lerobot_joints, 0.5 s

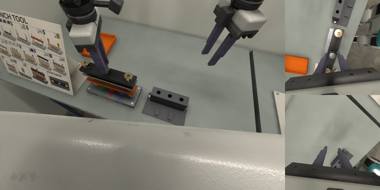R joints 126 37 -126 97 -63 75 123, 479 -210 197, 0 0 -100, -97 -24 0, 46. L joints 132 34 -130 112 -61 67 159, 411 168 186, 0 0 -100, -99 -16 0, 38. Torso joints 408. Base. Head 5 62. Camera 134 5 508, 47 4 -88, 9 -100 0
{"right_j1.pos": 125.5, "right_j2.pos": 36.6, "right_j3.pos": -126.3, "right_j4.pos": 96.6, "right_j5.pos": -63.0, "right_j6.pos": 75.3, "right_j7.pos": 123.4, "right_grip.pos": 36, "left_j1.pos": 132.2, "left_j2.pos": 34.1, "left_j3.pos": -130.1, "left_j4.pos": 112.3, "left_j5.pos": -61.4, "left_j6.pos": 67.2, "left_j7.pos": 159.0, "left_grip.pos": 30, "t1.pos": 408.4, "forward.pos": 0.0, "left.pos": 0.0, "turn_left.pos": 0.0, "pan.pos": 5.0, "tilt.pos": 62.1}

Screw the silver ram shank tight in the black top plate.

{"right_j1.pos": 125.6, "right_j2.pos": 36.6, "right_j3.pos": -126.3, "right_j4.pos": 96.6, "right_j5.pos": -63.0, "right_j6.pos": 75.3, "right_j7.pos": 123.4, "right_grip.pos": 36, "left_j1.pos": 132.2, "left_j2.pos": 34.1, "left_j3.pos": -130.1, "left_j4.pos": 112.3, "left_j5.pos": -61.4, "left_j6.pos": 67.1, "left_j7.pos": 159.2, "left_grip.pos": 13, "t1.pos": 408.4, "forward.pos": 0.0, "left.pos": 0.0, "turn_left.pos": 0.0, "pan.pos": 5.0, "tilt.pos": 62.0}
